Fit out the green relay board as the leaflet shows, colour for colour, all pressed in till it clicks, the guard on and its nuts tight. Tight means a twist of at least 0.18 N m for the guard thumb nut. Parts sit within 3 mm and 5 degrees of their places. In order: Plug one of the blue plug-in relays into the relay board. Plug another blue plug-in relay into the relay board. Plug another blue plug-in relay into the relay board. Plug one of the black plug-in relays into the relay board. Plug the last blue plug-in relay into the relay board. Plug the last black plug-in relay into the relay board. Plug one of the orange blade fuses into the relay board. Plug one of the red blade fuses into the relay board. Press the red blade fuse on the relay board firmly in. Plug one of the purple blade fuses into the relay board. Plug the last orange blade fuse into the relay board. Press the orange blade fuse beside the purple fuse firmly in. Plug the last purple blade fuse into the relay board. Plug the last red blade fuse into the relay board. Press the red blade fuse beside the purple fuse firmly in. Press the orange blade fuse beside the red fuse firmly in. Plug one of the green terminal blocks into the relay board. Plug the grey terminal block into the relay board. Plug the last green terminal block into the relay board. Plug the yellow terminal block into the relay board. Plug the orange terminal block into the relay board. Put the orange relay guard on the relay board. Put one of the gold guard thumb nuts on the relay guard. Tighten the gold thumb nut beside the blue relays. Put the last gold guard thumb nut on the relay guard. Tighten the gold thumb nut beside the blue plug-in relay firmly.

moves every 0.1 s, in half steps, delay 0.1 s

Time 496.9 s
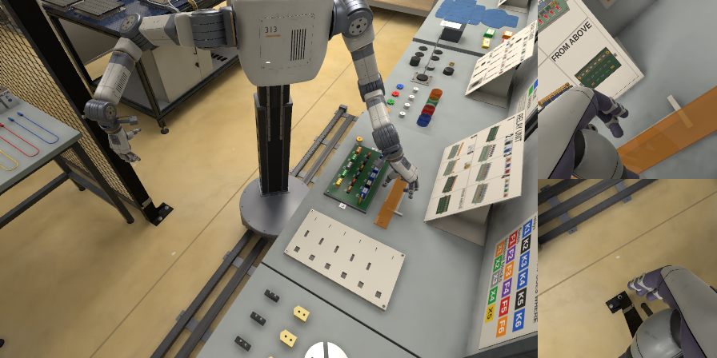C551 R364702462513571569488570430096t515488623i521606624m504606625r487607622l472604602e381617516 L613715412501600499416502555081t515505625i520400626m504418624r490459566l478461560e600673509

hold
hold
hold
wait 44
L499502498501502502500t500494501i500503501m500504500
L499506498502502503500t500483502i500512501m500512500
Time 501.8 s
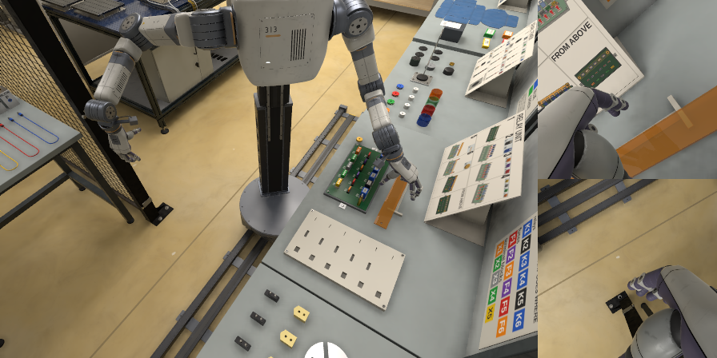C551 R364702462513571569488570430096t515488623i521606624m504606625r487607622l472604602e381617516 L613715412501600499416502555096t515512623i524395624m507394625r490459566l478461560e600673509

L499516498t500484501m500512500
L500524500t500487500i500511499m500512500
L499530503t500496500i500510500m500512500
L499530503t500496500i500501500m500501500
L498522501t500489500i500503501m500503500l501499499
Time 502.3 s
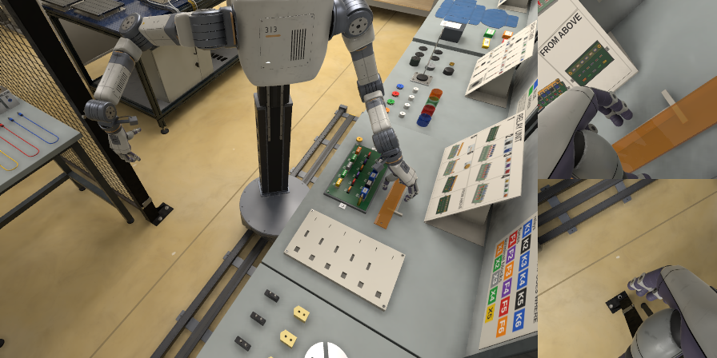C551 R364702461513571569488570430096t515488623i521606624m504606625r487607622l472604602e381617516 L613720412500600500417500555066t515494624i523413625m506413625r490459566l478461560e599673509

L499512498t500497500i500504500m500504500l501500500
Lt500496500i500504500m500505500
Lt500503500
Li500501500
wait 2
Lt500496500i500504500m500505500
hold
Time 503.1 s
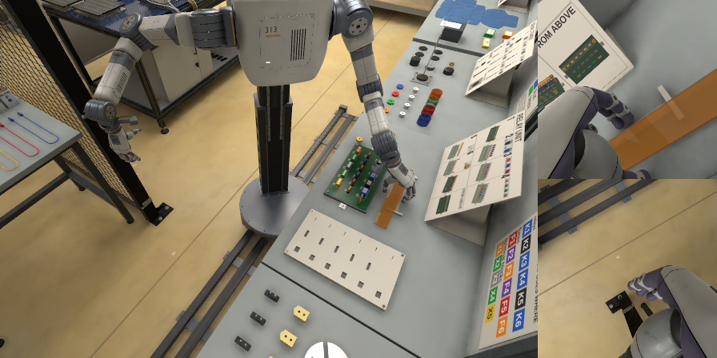C551 R364702462513571569488570430096t515488623i521606624m504606625r487607622l472604602e381617516 L612722412500600500417500555058t515489625i523416626m507416625r490459566l479461559e598673509

Lt500496500i500504500m500505500
Lt500496500i500505500m500505500
Lt500496500i500505500m500505500
Lt500496500i500506500m500505500
Lt500496500i500506500m500505500
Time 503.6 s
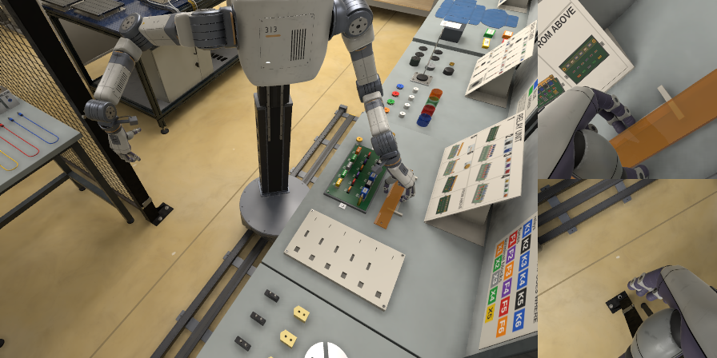C551 R364702462513571569488570430096t515488623i521606624m504606625r487607622l472604602e381617516 L613722412500600500417500555045t515483625i523423626m506424625r490459566l479461559e598673509

Lt500501500i500506500m500501500
Lt500495499i500502499m500502499
L500498500t501488498i500504499m500504498r500500498l500500498
L500492500t501483497i499505498m500506498r500500497
L500486500l501500497
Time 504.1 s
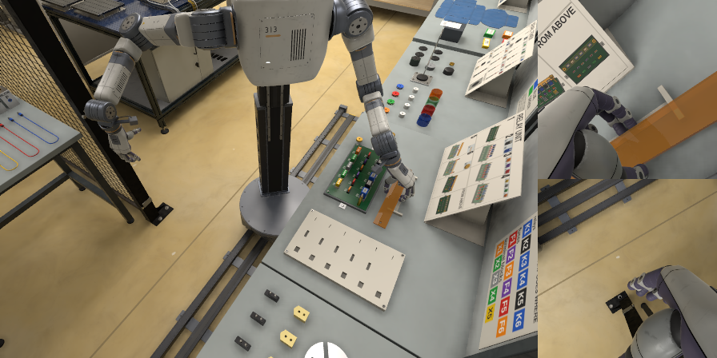C551 R364702462513571569488570430096t515488623i521606624m504606625r487607622l472604602e381617516 L612722412500600500417500555040t515482624i524427626m507427625r490459565l479461559e598673509

L501480502i499508498m499508498r500500497
L501476502r500500497l501499497
L500474500i500508499
L500476500r500500497l500500498e512496498
L500480500l500500498
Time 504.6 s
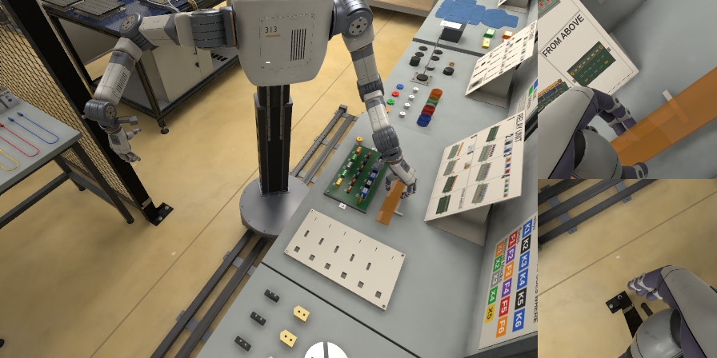C551 R364702462513571569488570430096t515488623i521606624m504606625r487607622l472604602e381617516 L613718412500600500417500555039t515481624i524427625m506427625r490459561l479460555e599673509

L500488500
L500494500r500499498l500499498
hold
hold
Lr500499499l500499499
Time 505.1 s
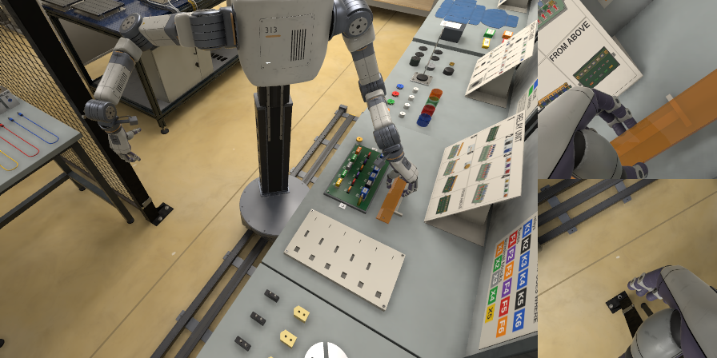C551 R364702461513571569488570430096t515488623i521606624m504606625r487607622l472604602e381617516 L613715412500600500417500555039t515481624i524427625m506427625r490459557l479460552e600673509

hold
L500498500
L497492504m500507498r499499499l500499500
L493480508
L480456522
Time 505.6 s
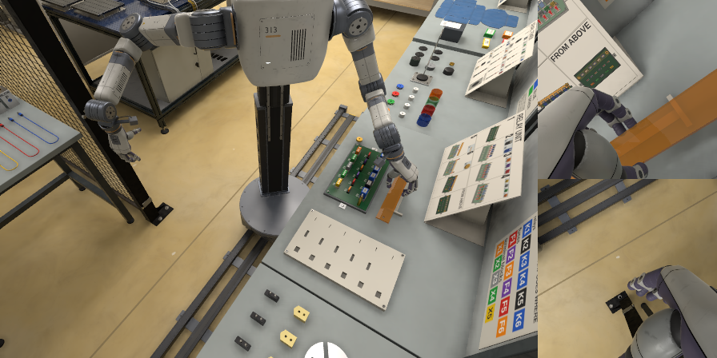C551 R364702461513571569488570430096t515488623i521606624m504606625r487607622l472604602e381617516 L612714412500600500417500555039t515481624i524427625m506427625r490458556l478458551e601673509

L470436537
L457432554503500501500
L447442566
L446466567503498501500e486492545
L451490560503498501500e484490545
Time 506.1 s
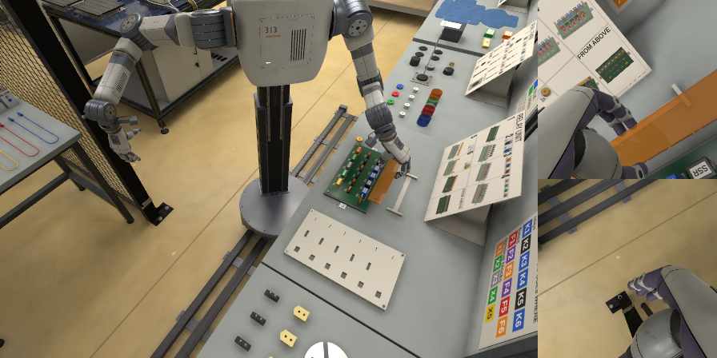C551 R364702462513571569488570430096t515488623i521606624m504606625r487607622l472604602e381617516 L603700424500600500417499555039t515481624i524427625m506427625r489457556l478458551e599671516

L464512543
L478522526
L489524513
L496518505
hold
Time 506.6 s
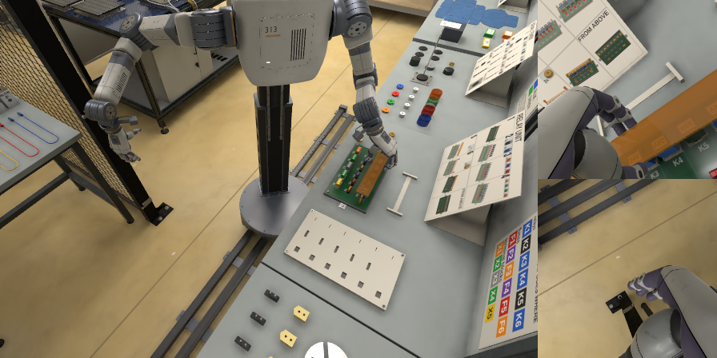C551 R364702462513571569488570430096t515488623i521606624m504606625r487607622l472604602e381617516 L596703432499600501416499555039t515481624i524427625m506427625r489457556l478458551e596670524

hold
hold
L501506497503500501500
L501510497
L501514497
L499512498500498500500
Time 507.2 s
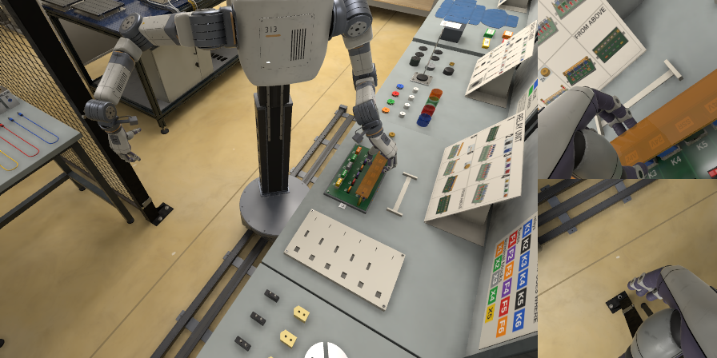C551 R364702462513571569488570430096t515488623i521606624m504606625r487607622l472604602e381617516 L596705431499600503416498555039t515481624i524427625m506427625r489457556l478458551e596670524

L500510500
L500506500
L500504500
hold
hold
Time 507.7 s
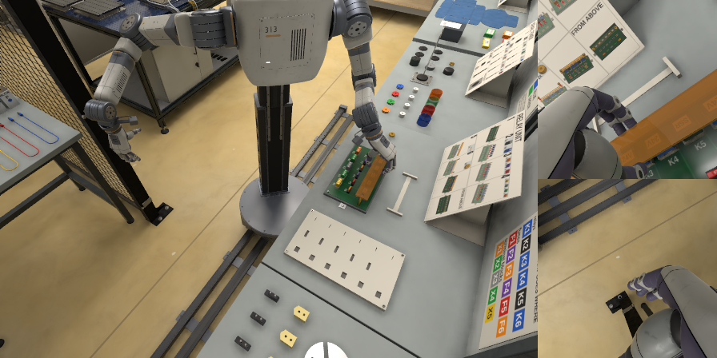C551 R364702462513571569488570430096t515488623i521606624m504606625r487607622l472604602e381617516 L596707431499600503416498554039t515481624i524427625m506427625r489457556l478458551e595670524

hold
L500502500
L500504500
L500508500
L500510500
L500510500
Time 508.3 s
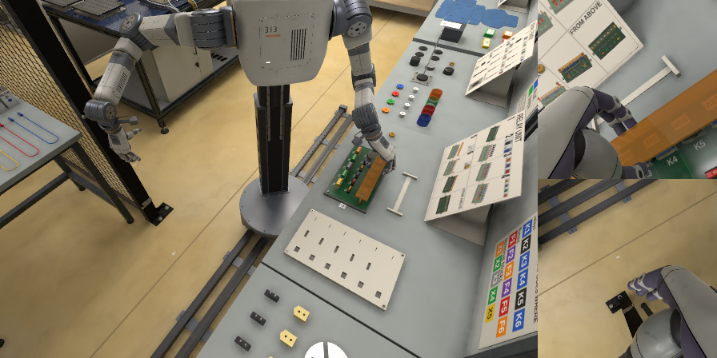C551 R364702462513571569488570430096t515488623i521606624m504606625r487607622l472604602e381617516 L597708431499600503416498554039t515481624i524427625m506427625r489457556l478458551e595670524

L498506501
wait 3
L500502500t502489498i499506499m500505499
Lt500496500i500502500m500502500
Lt500501500i500499500m500499500
Lt500503500i500497500m500497500
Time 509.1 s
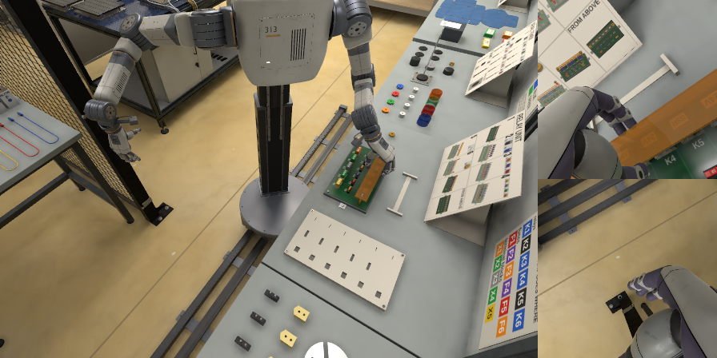C551 R364702462513571569488570430096t515488623i521606624m504606625r487607622l472604602e381617516 L596709431499600502416498554041t515482624i524427625m506427625r489457556l478458551e594670525

Lt500505500i500495500m500495500
Lt500507500i500491500m500492500r500501502l501502503
Lt500504500i500494500r500502506l500501503
Lr500501504l501502505
L500498500l500501503
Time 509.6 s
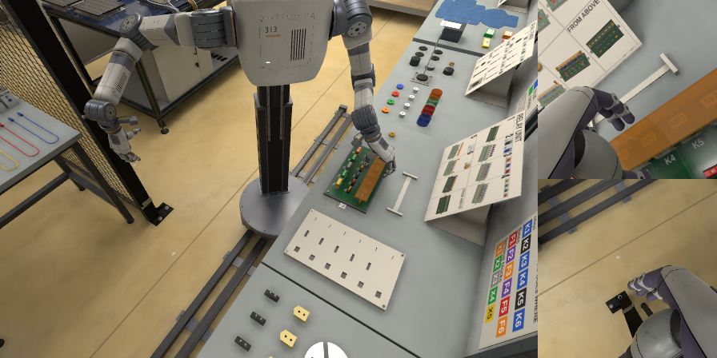C551 R364702462513571569488570430096t515488623i521606624m504606625r487607622l472604602e381617516 L596710431499600503416498554056t515489624i524418625m506418625r490459560l478459554e594670525

L500492500r500500502
L502482499l500500502
L502464499r500500502
L500452500r500500502l501500502e514500488
L499456498r500500502
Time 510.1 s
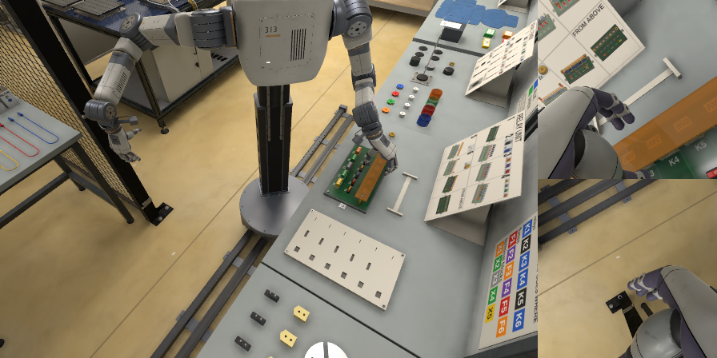C551 R364702462513571569488570430096t515488623i521606624m504606625r487607622l472604602e381617516 L596705431499600503416498554056t515489624i524418625m506418625r490459563l478460558e595670524

L499470498r500500502l501500501
L500486500l500500501
Lr500501501
hold
hold
B500500504
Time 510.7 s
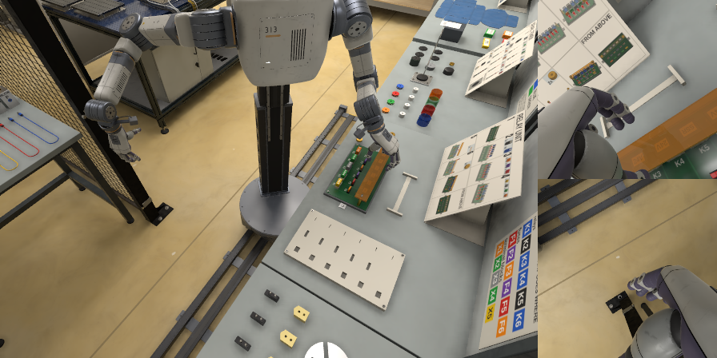C551 R364702462513571569488570430096t515488623i521606624m504606625r487607622l472604602e381617516 L596699431499600503416498554056t515489624i524418625m506418625r490460566l478461559e596671522

B500500514
B499500529
B499500544
B499501556
B499501565
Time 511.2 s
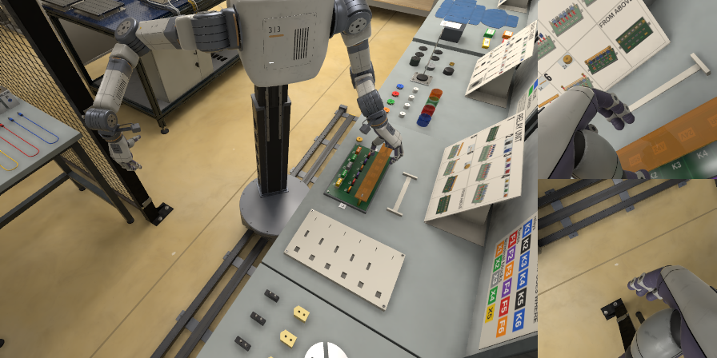C551 R368702448506571570495570429096t515488623i521606624m504606625r487607622l472604602e380617507 L603699441499600502411498545056t515489624i524418625m506418625r490460566l478461559e594671529

B499501571
B500501572
B500501570
B499501564
B499501555
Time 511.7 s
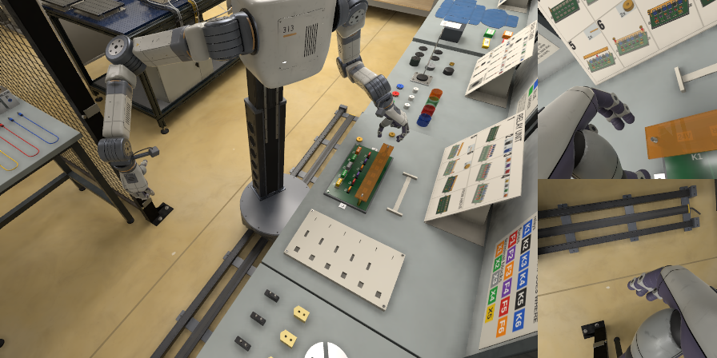C551 R388702415487571569513571430096t515488623i521606624m504606625r487607622l472604602e383617475 L616700469498600502402498520056t515489624i524418625m506418625r490460566l478461559e585671552

B500501543
B500501528
B500500514
hold
hold
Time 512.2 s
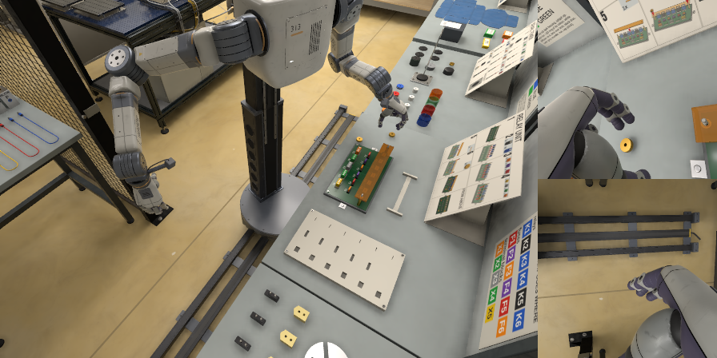C551 R399702402479571567522571433096t515488623i521606624m504606625r487607622l472604602e388617458 L619700483498600502400498509056t515489624i524418625m506418625r490460566l478461559e577671563

hold
hold
hold
L505502504t500495500i500505500m500505500
L510506510
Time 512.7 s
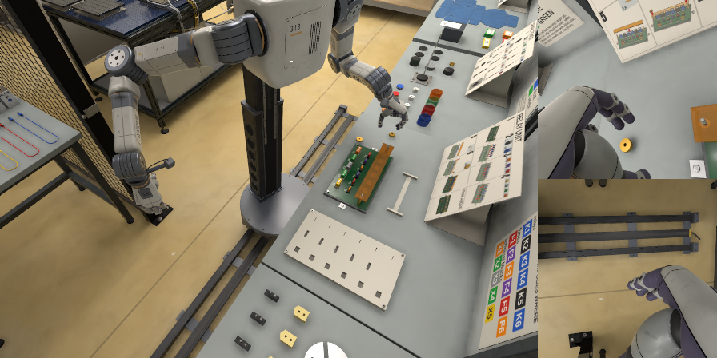C551 R399702402479571567521570432096t515488623i521606624m504606625r487607622l472604602e388617458 L619700482498600502400498509056t515489624i524418625m506418625r490460566l478461559e577671563

L524520526499498498500t500495500i500505500m500505500
L539536540499496498500t500496500i500505500m500505500
L553554553498494497500t500496500m500504500
L556564556498494497500t500501500i500501500m500501500
L547564547t500495499i499503499m500502499l501500500e493476533
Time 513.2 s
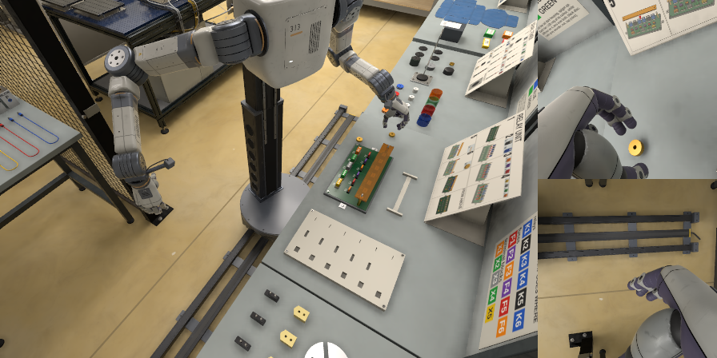C551 R399702402479571567521570432096t515488623i521606624m504606625r487607622l472604602e388617458 L628708491499600501400499506041t515482624i524426625m506426625r490460566l478461559e576667570

L532556533497496499500t500498500i500501500m500501500e497486520
L519536517t500495500i500503500m500502500
L506520506t501491499i500504500m500505499r500500497l500500498
L500508500t500501500i500499500m500499500r500500501l500501500
Lr500500501l500500501
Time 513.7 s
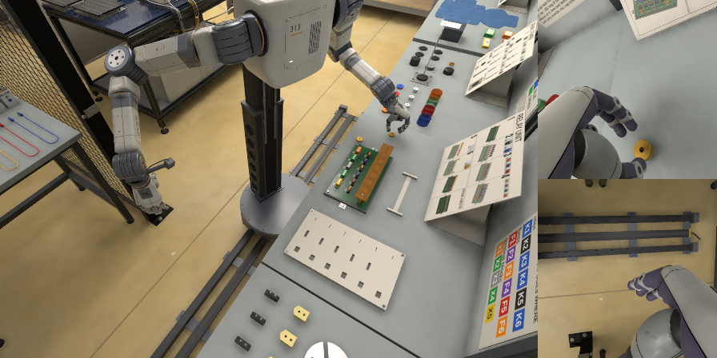C551 R399702402479571567521570432096t515488623i521606624m504606625r487607622l472604602e388617458 L633718496500600500400500504030t516475624i524430625m506430624r490460564l479461558e575664574

L500500500m500497501
hold
hold
L500502500502500499500
L500506500
L500514500
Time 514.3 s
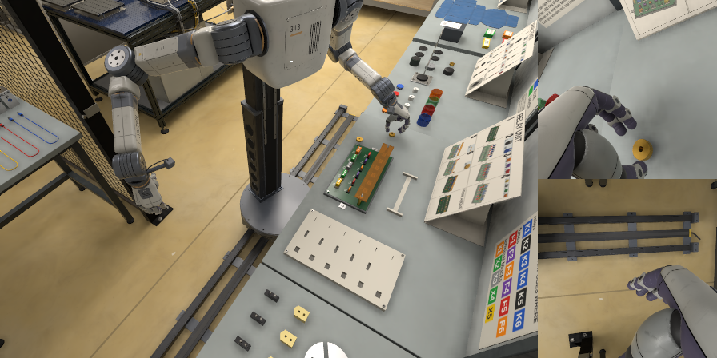C551 R399702402479571567521570432096t515488623i521606624m504606625r487607622l472604602e388617458 L633718496500600500400500504038t515480624i524427625m506426625r490460566l478461560e575664574

L500520500
L500524500
L499524498
L500518500
L500510500
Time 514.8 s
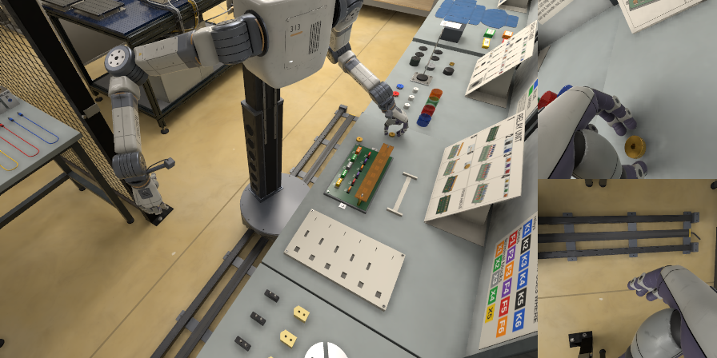C551 R399702402479571567521570432096t515488623i521606624m504606625r487607622l472604602e388617458 L633723496500600501400500504038t515480624i524427625m506426625r490460566l478461560e574665573

hold
hold
hold
Lt500488500i500511500m500512500
Lt500495500i500502500m500502500
Lt500497500i500503500m500504500
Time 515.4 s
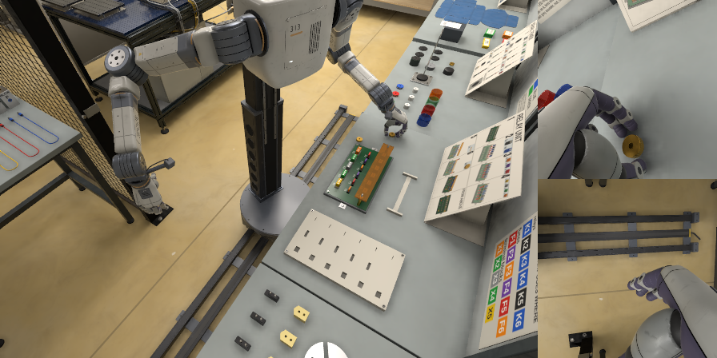C551 R399702402479571567521570432096t515488623i521606624m504606625r487607622l472604602e388617458 L633724496500600500400500504027t515474624i524432626m506432626r490460566l478461560e573665573

Lt500496500i500505500m500505500
Lt500496500i500505500m500506500
Lt500496500i500505500m500505500
L500498500t500497499i499502499m500502499
L500492500t501490497i499505498m500504497r500500498l501500498
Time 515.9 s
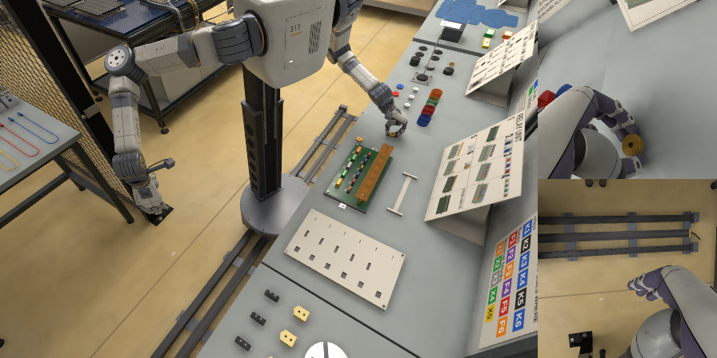C551 R399702402479571567521570432096t515488623i521606624m504606625r487607622l472604602e388617458 L633724497500600500400500504021t515472625i524436626m506436626r490460566l478461560e573665573

L500482500t501484495i499507497m500507496r500500497
L500468500i499507498l501500497
L500462500r500500497
L500470500m499507498r500500497l501500498
L500484500500502500500r500500497l500500498
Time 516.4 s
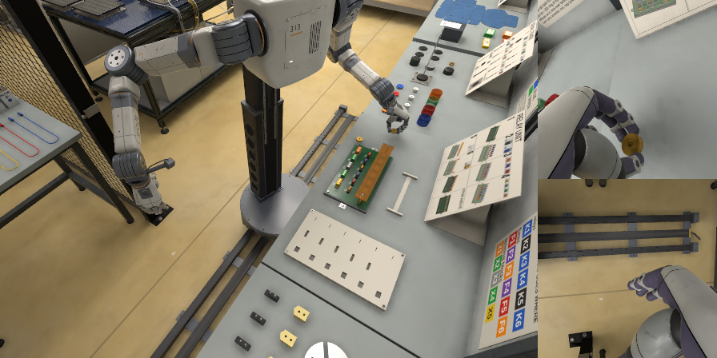C551 R399702402479571567521570432096t515488623i521606624m504606625r487607622l472604602e388617458 L633718496500600500400500504018t515470624i524437625m507437625r490460562l479461556e574664574

L500494500r500500497l500500498
Le506496503
Li499508498r500499497l500499498
hold
hold
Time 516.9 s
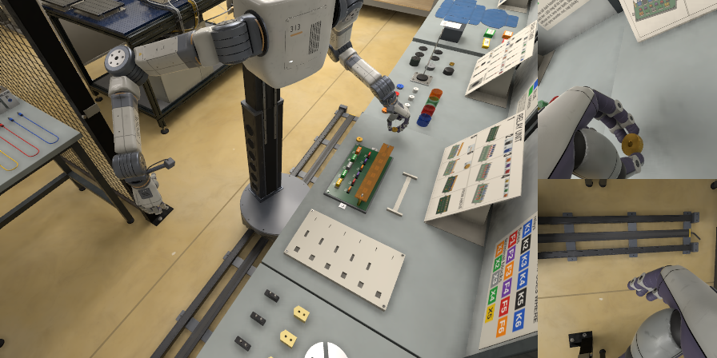C551 R399702402479571567521570432096t515488623i521606624m504606625r487607622l472604602e388617458 L633716497500600500400500505018t515470624i524437625m506437625r490460558l478460553e575664574

Lr500499499l500499498e473514488
Le446528473
Le431534463
Lr500499499e431534458
Le433532453
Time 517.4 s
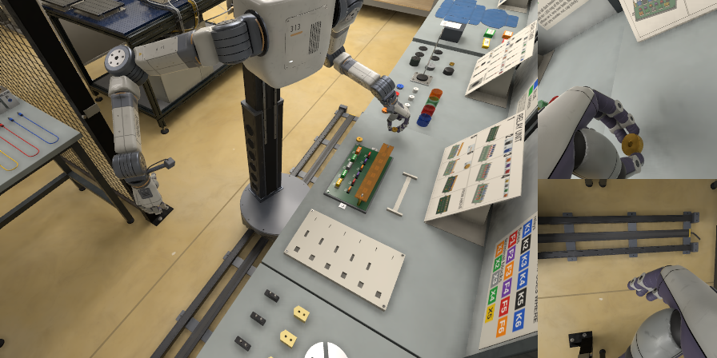C551 R399702402479571567521570432096t515488623i521606624m504606625r487607622l472604602e388617458 L633716497500600500400500505018t515470624i524437625m506437625r490459557l478459551e567668570

Le434528447
Le449520458
hold
hold
hold
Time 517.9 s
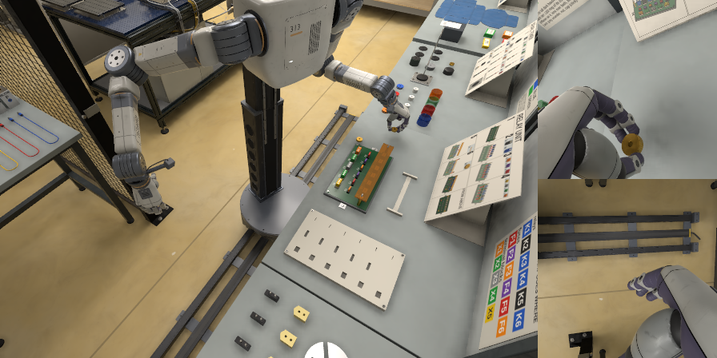C551 R399702402479571567521570432096t515488623i521606624m504606625r487607622l472604602e388617458 L633716497500600500400500505018t515470624i524437625m506437625r490458556l478459551e554673561

L498492497500502500500
L494482490500508500500
L487458473500522500500
L478440457500538500500
L469434440499554498500
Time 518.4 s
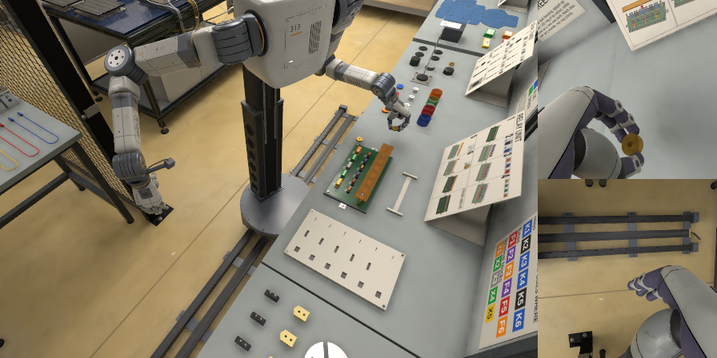C551 R399702402479571567521570432096t515488623i521606624m504606625r487607622l472604602e388617458 L632711493500600500401500514018t515470624i524437625m506437625r490458556l478459551e555673562

L462446427499564498500
L457466419500570500500
L456484417500572500500
L457496419500572500500
L460500424500568500500
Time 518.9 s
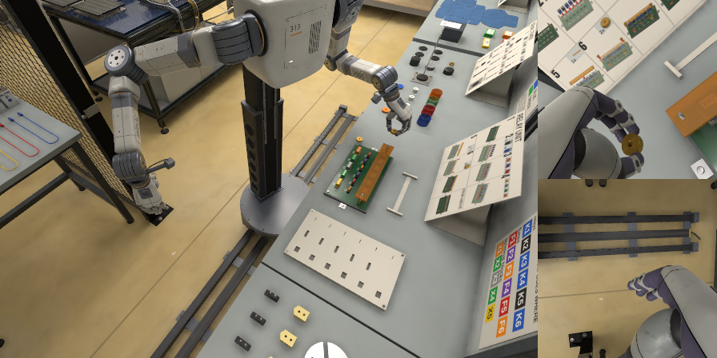C551 R399702402479571567521570432096t515488623i521606624m504606625r487607622l472604602e388617458 L622701475502600500424501565018t515470624i524437625m506437625r490458556l478459551e571670566

L467500436498556501500
L475500452498542501500
L487504473498524501500
L495506487498512501500
L498508497
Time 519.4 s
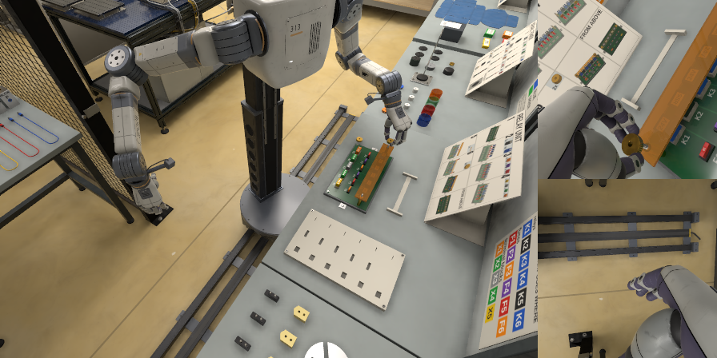C551 R399702402479571567521571432096t515488623i521606624m504606625r487607622l472604602e388617458 L616702463502600500453501588018t515470624i524437625m506437625r490458556l478459551e586668564

L499510498
hold
L500504500
Lt500486496r499499500
hold
